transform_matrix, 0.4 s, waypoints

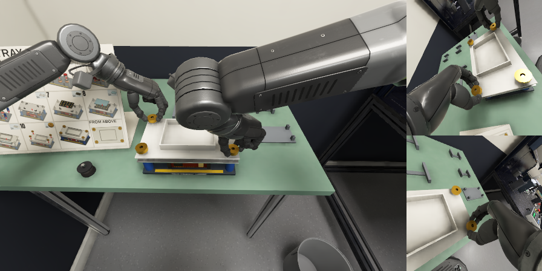R 441 -68 104, -1 0 -100, 61 -79 0, 22, tips 14 29 124, 24 66 125, 6 64 125, -10 42 57, -22 41 51. L 558 159 105, 0 1 -100, -24 97 0, 22, tips 16 -29 124, 24 -65 125, 6 -66 125, -10 -42 56, -22 -41 51. Base. Head 1 35. Camera 179 2 421, 69 1 -72, 1 -100 0
right matrix: 0.791 0.612 -0.008 0.441 0.612 -0.791 -0.003 -0.068 -0.008 -0.003 -1.000 0.104; gripper: 0.022; thumb: 0.014 0.029 0.124; index: 0.024 0.066 0.125; middle: 0.006 0.064 0.125; ring: -0.010 0.042 0.057; little: -0.022 0.041 0.051
left matrix: -0.972 -0.236 0.005 0.558 -0.236 0.972 0.006 0.159 -0.006 0.004 -1.000 0.105; gripper: 0.022; thumb: 0.016 -0.029 0.124; index: 0.024 -0.065 0.125; middle: 0.006 -0.066 0.125; ring: -0.010 -0.042 0.056; little: -0.022 -0.041 0.051
base: 0.000 0.000 0.000
head: 0.013 0.609

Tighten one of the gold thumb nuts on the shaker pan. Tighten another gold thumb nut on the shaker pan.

right matrix: 0.843 0.538 -0.002 0.441 0.538 -0.843 -0.006 -0.067 -0.005 0.004 -1.000 0.104; gripper: 0.026; thumb: 0.014 0.026 0.124; index: 0.024 0.069 0.126; middle: 0.006 0.067 0.126; little: -0.021 0.040 0.052
left matrix: -0.986 -0.164 0.000 0.559 -0.164 0.986 0.005 0.161 -0.001 0.005 -1.000 0.105; gripper: 0.026; thumb: 0.016 -0.026 0.124; index: 0.024 -0.068 0.126; middle: 0.006 -0.069 0.126; little: -0.021 -0.041 0.051
